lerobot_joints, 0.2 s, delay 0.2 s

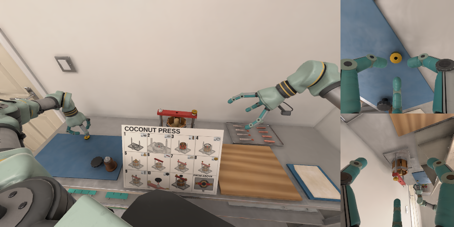R joints 89 23 -74 60 -101 99 37, 630 -63 284, 0 56 -83, -86 42 28, 130, tips 0 -73 147, 63 36 147, -63 36 147. L joints 85 83 -112 58 -98 79 -32, 330 725 63, 0 0 -100, 95 32 0, 44, tips 0 30 133, 26 -15 133, -26 -15 133. Torso joints 445. Base. Head 26 40. Camera 104 40 640, 69 33 -65, 44 -90 0
{"right_j1.pos": 89.3, "right_j2.pos": 23.2, "right_j3.pos": -74.4, "right_j4.pos": 60.4, "right_j5.pos": -101.3, "right_j6.pos": 98.6, "right_j7.pos": 37.3, "right_grip.pos": 91, "right_thumb_x.pos": 0.0, "right_thumb_y.pos": -73.0, "right_thumb_z.pos": 146.7, "right_index_x.pos": 62.7, "right_index_y.pos": 36.3, "right_index_z.pos": 147.1, "right_middle_x.pos": -63.3, "right_middle_y.pos": 36.3, "right_middle_z.pos": 146.9, "left_j1.pos": 84.9, "left_j2.pos": 83.3, "left_j3.pos": -111.6, "left_j4.pos": 58.2, "left_j5.pos": -98.3, "left_j6.pos": 79.3, "left_j7.pos": -31.6, "left_grip.pos": 31, "left_thumb_x.pos": 0.0, "left_thumb_y.pos": 29.9, "left_thumb_z.pos": 132.5, "left_index_x.pos": 25.7, "left_index_y.pos": -14.7, "left_index_z.pos": 132.5, "left_middle_x.pos": -25.9, "left_middle_y.pos": -15.2, "left_middle_z.pos": 132.5, "t1.pos": 445.5, "forward.pos": 0.0, "left.pos": 0.0, "turn_left.pos": 0.0, "pan.pos": 25.8, "tilt.pos": 40.1}

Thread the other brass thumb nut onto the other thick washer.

{"right_j1.pos": 89.3, "right_j2.pos": 23.2, "right_j3.pos": -74.4, "right_j4.pos": 60.3, "right_j5.pos": -101.3, "right_j6.pos": 98.7, "right_j7.pos": 37.2, "right_grip.pos": 91, "right_thumb_x.pos": 0.0, "right_thumb_y.pos": -73.3, "right_thumb_z.pos": 146.0, "right_index_x.pos": 62.5, "right_index_y.pos": 36.5, "right_index_z.pos": 146.7, "right_middle_x.pos": -62.7, "right_middle_y.pos": 36.6, "right_middle_z.pos": 146.8, "left_j1.pos": 81.9, "left_j2.pos": 82.4, "left_j3.pos": -111.9, "left_j4.pos": 57.0, "left_j5.pos": -94.8, "left_j6.pos": 76.0, "left_j7.pos": -31.6, "left_grip.pos": 31, "left_thumb_x.pos": 0.0, "left_thumb_y.pos": 29.9, "left_thumb_z.pos": 132.5, "left_index_x.pos": 25.8, "left_index_y.pos": -14.7, "left_index_z.pos": 132.5, "left_middle_x.pos": -26.4, "left_middle_y.pos": -15.8, "left_middle_z.pos": 131.9, "t1.pos": 445.5, "forward.pos": -0.1, "left.pos": 0.1, "turn_left.pos": 0.0, "pan.pos": 25.8, "tilt.pos": 40.1}
